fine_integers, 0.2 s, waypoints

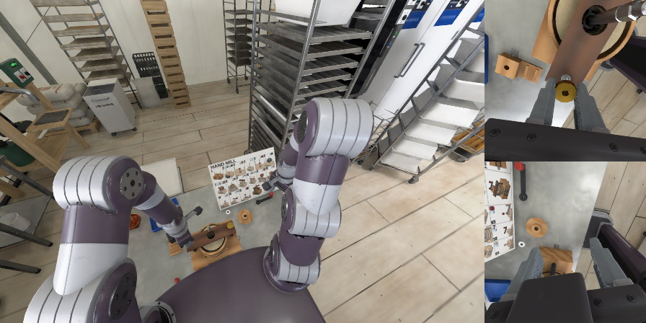R 292 -320 342, 0 0 -100, -94 -35 0, 68. L 303 91 236, 0 0 -100, -97 -24 0, 28. Base. Camera 14 -33 941, 63 -26 -73, -39 -92 0
29195,-31997,34178,25776,-17957,27,6813,30348,9068,23634,24701,-19391,-67,2835,0,0,0

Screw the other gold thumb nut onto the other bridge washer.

29302,-31968,34156,25771,-17956,33,6813,30341,8900,23265,24685,-19369,-19,1835,3,-4,2
